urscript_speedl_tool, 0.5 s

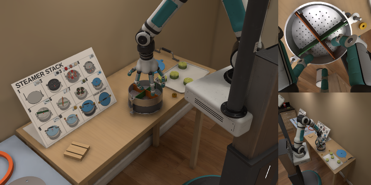R 32 755 1118, 6 100 2, 77 -4 -64, 152, tips 0 -119 127, 34 -11 147, 39 53 151, -39 54 151, -34 -11 146. Base. Camera 1763, -1 58 81, 100 2 0

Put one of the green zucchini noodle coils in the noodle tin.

speedl(in_tool([0.087, -0.012, -0.010, -0.03, -0.02, 0.16]), a=5)
rq_move(0)
set_thumb([0.000, 0.000, 0.000])
set_index([0.000, 0.000, 0.000])
set_middle([0.024, 0.033, -0.011])
set_ring([-0.023, 0.032, -0.011])
set_little([0.000, 0.000, 0.000])
set_base([0.000, 0.000, 0.000])
